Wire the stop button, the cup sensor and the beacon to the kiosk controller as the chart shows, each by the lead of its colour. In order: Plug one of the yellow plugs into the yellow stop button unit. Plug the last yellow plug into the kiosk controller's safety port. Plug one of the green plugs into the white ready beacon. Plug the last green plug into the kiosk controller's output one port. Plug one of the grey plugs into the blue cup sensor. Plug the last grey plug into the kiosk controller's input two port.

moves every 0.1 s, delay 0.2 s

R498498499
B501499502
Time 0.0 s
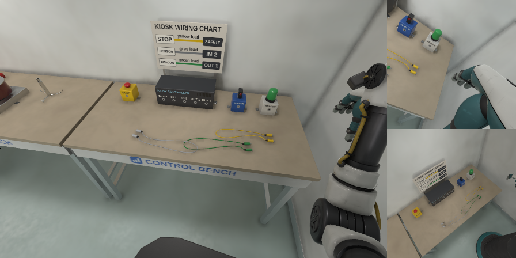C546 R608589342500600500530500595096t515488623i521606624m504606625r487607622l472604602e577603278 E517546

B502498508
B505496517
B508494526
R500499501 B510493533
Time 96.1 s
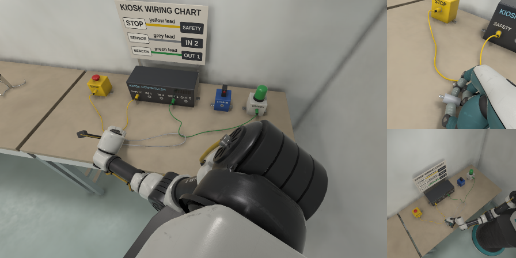C552 R406674365458591500501500600002t518536605i518561607m506545563r490542556l478542551e487624288 E443553

R559486527500522500500t501514492i502485492
R562493527500523499500t502516491i503484491
R563498526500524499500t502518489i502482489
R561499526500523500500t504521487i497482488
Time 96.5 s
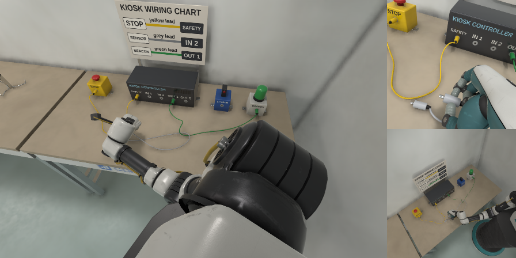C552 R426664375459591511526500596001t518536605i520560607m506546562r490543556l478542551e498627290 E443553

R563499524501524500500
R564499522501525499500i503481488
R566499520500525499500
R564498519500525499500
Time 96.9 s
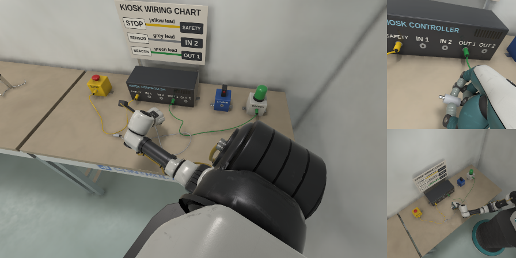C552 R453664387465590524557500582001t517537605i519560607m506546562r490543556l478542551e512628297 E443553

R565498517500526499500t504518489i503483490
R565498515500526500500t504520487i503481488
R567499513500526500500i504481488
R567498511500526499500
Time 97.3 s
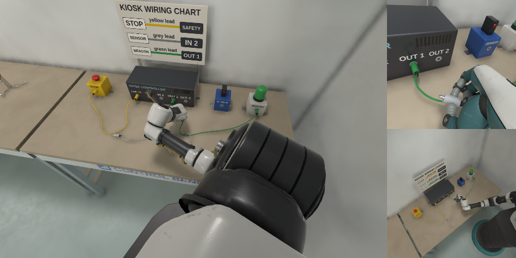C552 R481664395477591535583500555001t518537605i519560607m506546562r490543556l478542551e526626305 E443553

R566498508500526499500
R566500506500527499500
R560507504500525499500
R552514504500522499500
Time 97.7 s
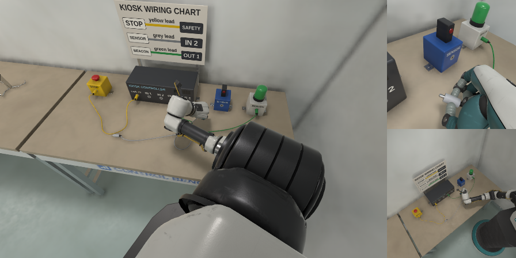C552 R510664401491590542598500520001t518537605i518560607m506546562r490543556l478542551e541619314 E443553

R539517502499516500500
R526515501499511500500
R513509500500506500500t503519489i504482489
R504502499t503517490i504484490
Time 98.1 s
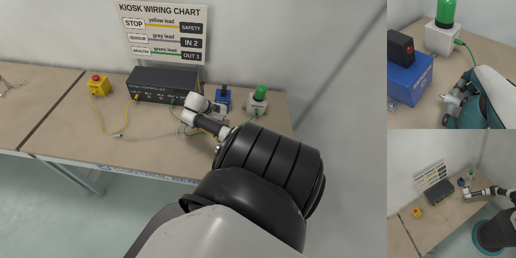C552 R532669402504590542600500490001t518537605i518560607m506546562r490543556l478542551e548613318 E443553

Rt502513493i502488493m500500499r500501499l500500499
Rt501509496i501492496
Rt501508496
Ri502491496
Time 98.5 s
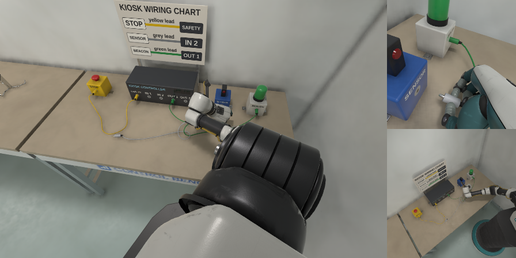C552 R537673402507591542598500483001t519537605i518560607m506546562r490543556l478542551e548613319 E443553

R498498500
hold
hold
hold
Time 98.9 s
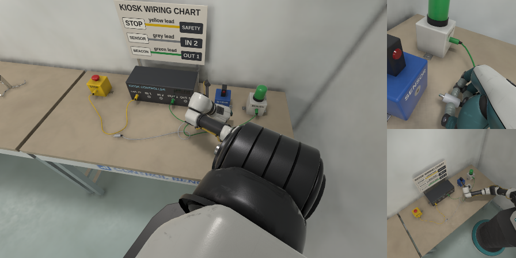C552 R537673403507591542599500483001t519536605i518560608m506546562r490544555l478542550e548613319 E443553

R499498503497500500500
R499498507494500501500
R499497513492501501500
R500497516491501501500
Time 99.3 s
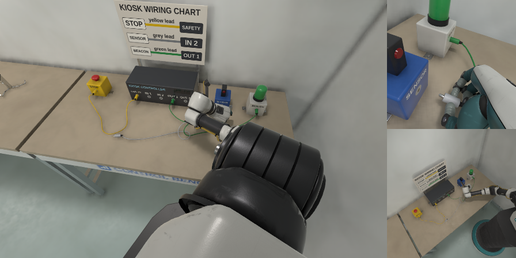C552 R537673403507591540599500483001t519536605i519560608m506546562r490544555l478542550e547613319 E443553

R500497515493501501500t501510495i502490494m500500501r500500501l501500501
R501498512t500509496i501490495
R501498508
R501497506500501500500
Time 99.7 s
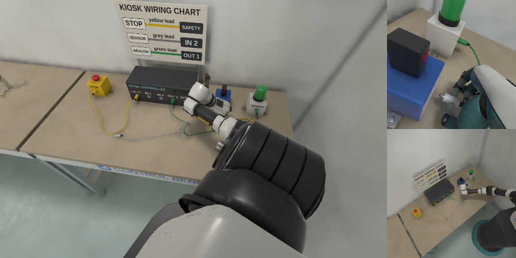C552 R537673409506596529598500482001t519536605i519560608m506546562r490544555l478542550e538611325 E443553

R500496506500504500500i502491495
R500495507501506500500i502490495
R499496507501505500500t502512494i502488493
R499497506500503500500t503514493i503485492
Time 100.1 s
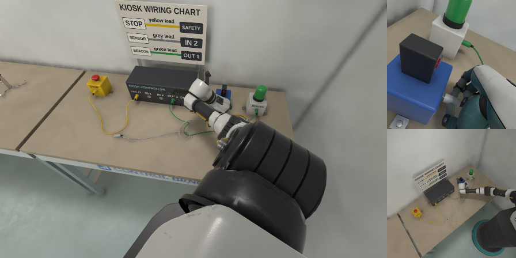C552 R538673412506596528598500479001t518536605i518560607m506546562r490544556l478542551e533610329 E443553

R500498506500502500500t504516491i503484490
R501498506t505518490i504482488
R501497506t505519489i504480487
R501496506501500500500
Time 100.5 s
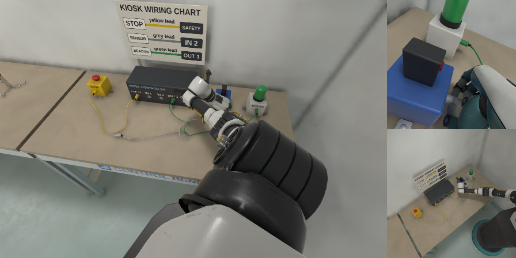C552 R538673414508596527596500473001t516537605i519561607m506546562r490544556l478542551e528608332 E443553

R501495505501501499500
R500495505
hold
R500495505
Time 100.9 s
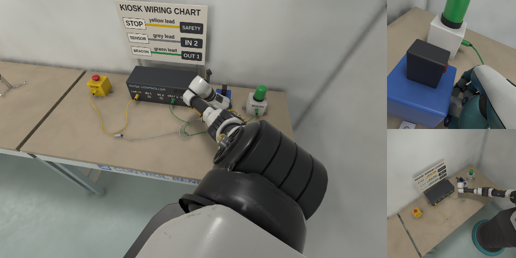C552 R538673415509596527596500472000t515537605i518560607m506546562r490544556l478542551e526607332 E443553

hold
hold
R500495503501496500500
R500496500501492500500t507519488i504481488
